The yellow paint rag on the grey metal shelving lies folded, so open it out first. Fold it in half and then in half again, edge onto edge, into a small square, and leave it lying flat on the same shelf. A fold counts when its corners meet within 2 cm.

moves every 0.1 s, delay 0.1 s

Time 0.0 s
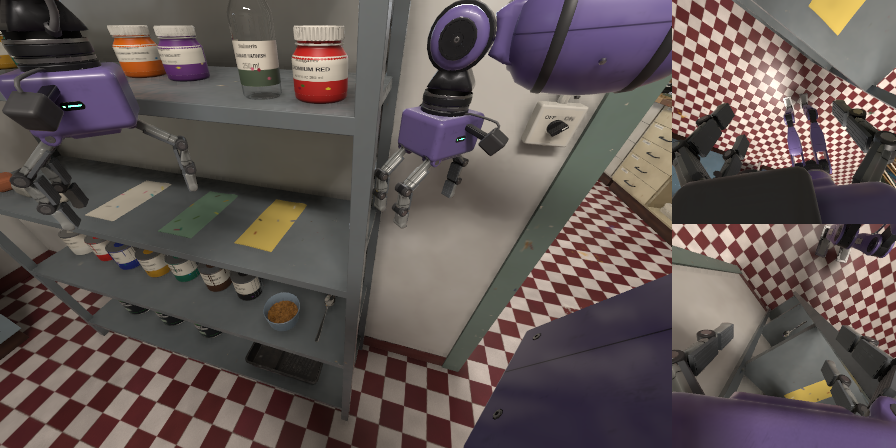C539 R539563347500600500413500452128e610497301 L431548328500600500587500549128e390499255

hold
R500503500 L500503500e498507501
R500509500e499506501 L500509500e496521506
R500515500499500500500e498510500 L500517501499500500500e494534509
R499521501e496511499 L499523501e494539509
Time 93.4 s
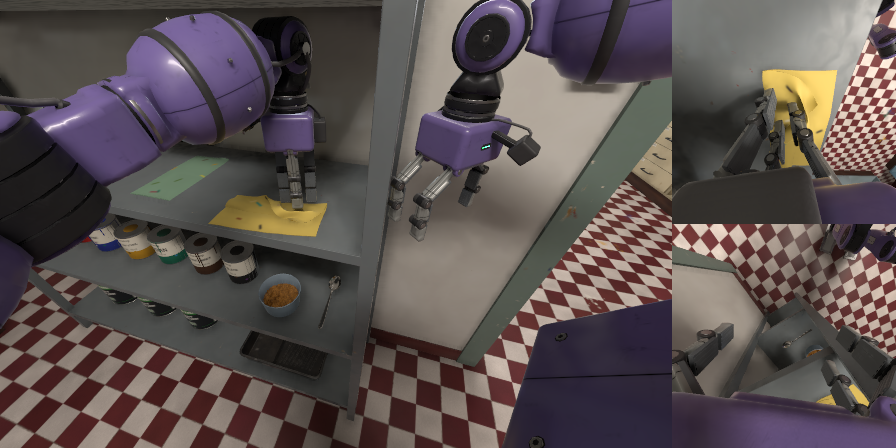C539 R544563339500600500412500452128e611486289 L482567360501600496511495401011e439523292

L501501499499484500500
L500502499499488500500
L500503499499492500500
L499504498499496500500
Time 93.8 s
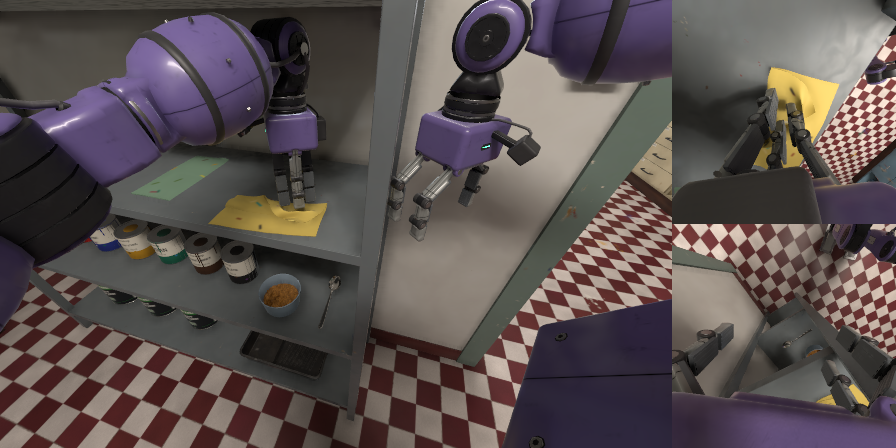C539 R544563339500600500412500452128e611486289 L482567360502600494531494405009e439523292

L499506497499499499503
L499507498498500499503
L500506501498500499497
L500503507
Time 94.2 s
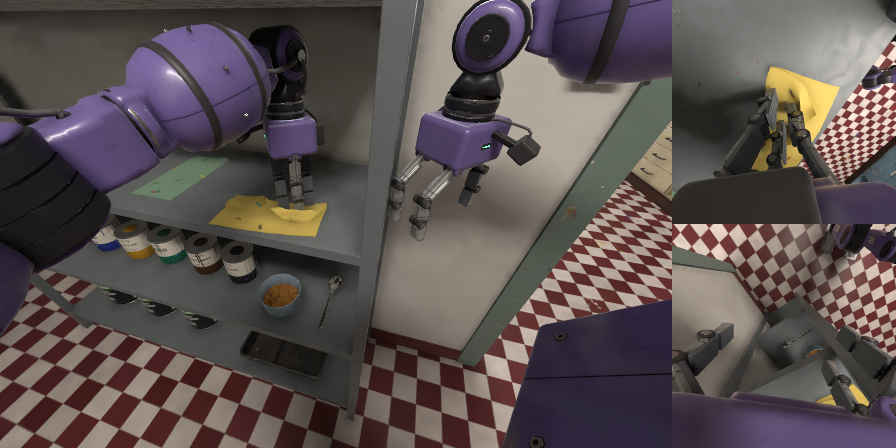C539 R544563339500600500412500452128e611486289 L482570359503600492533491406010e439525292

L498502513500500500496
L498502517
L498501516501500500510
hold
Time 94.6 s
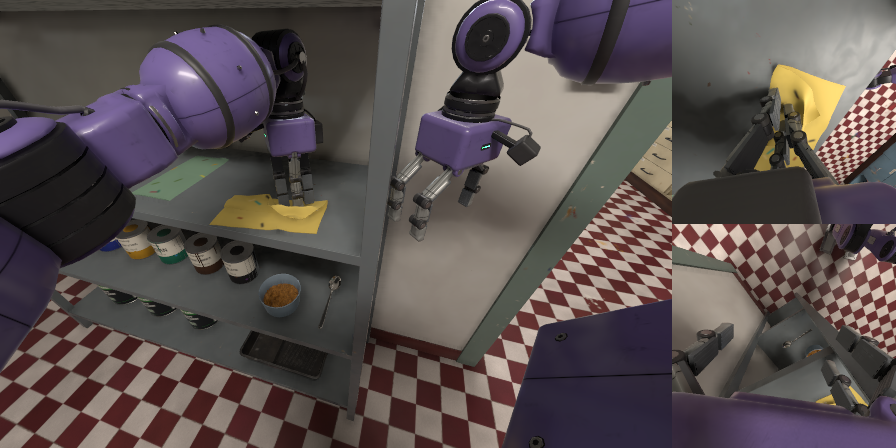C539 R544563339500600500412500452128e611486289 L481570365503600491534491406002e447523294

L500501502502500501517
L500502498503500501500
L501502496503500501514
L502502494503500501500
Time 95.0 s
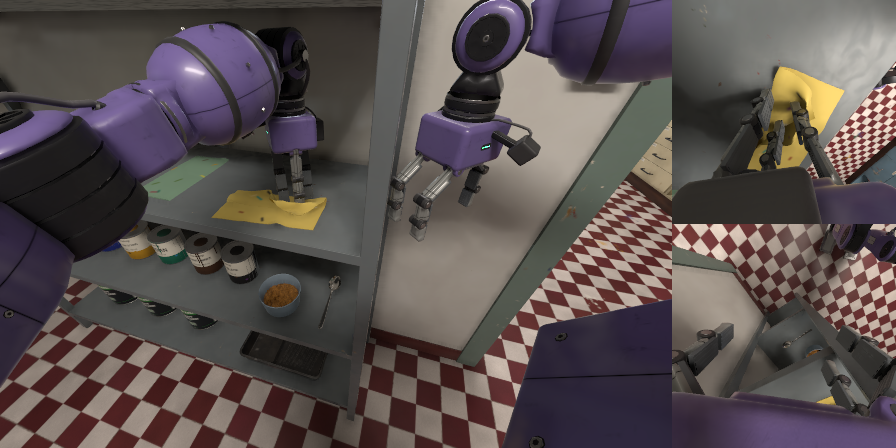C539 R544563339500600500412500452128e611486289 L481570365502600495534494406025e444523293

L502502494502500500516
L502502493502501500500
L502502493501500500515
L502502493501500500500
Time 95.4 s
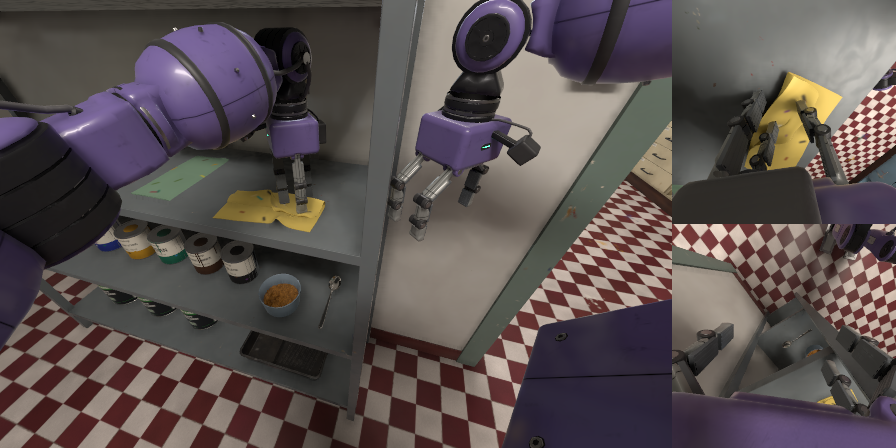C539 R544563339500600500412500452128e611486289 L482570362500600499533498406048e439524292

L503502494500500500506
L502502494500500500500
L502502494
L501502496
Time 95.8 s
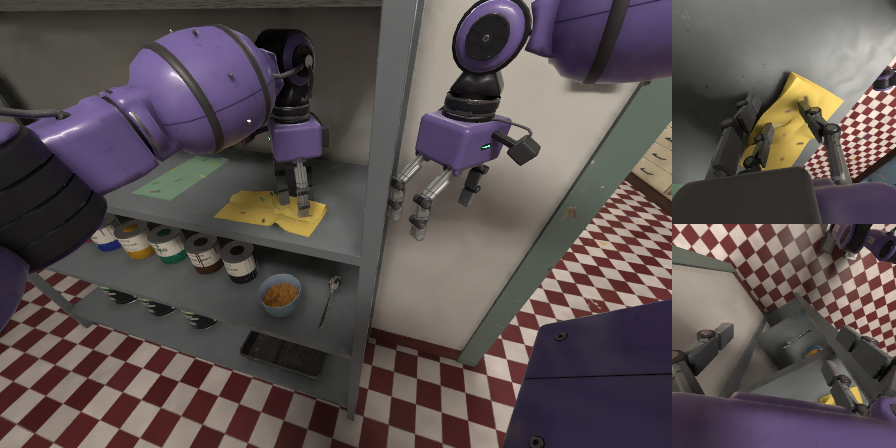C539 R544563339500600500412500452128e611486289 L483570360500600499534500406059e436525292

hold
hold
L500496499500504499497
L499490497500508499490
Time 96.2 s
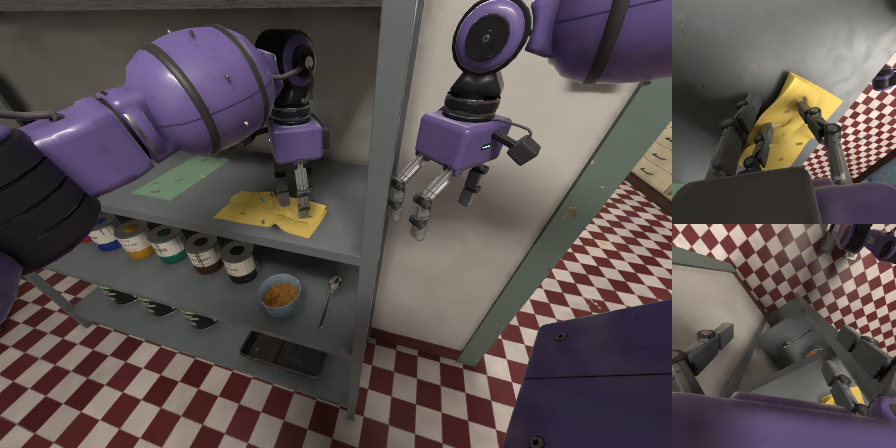C539 R544563339500600500412500452128e611486289 L483570359500600499533500406059e436525291

L497491495499512500500
L496495493499516500500
L496499493500518500500e491496497
L496500493500518500500e490493496
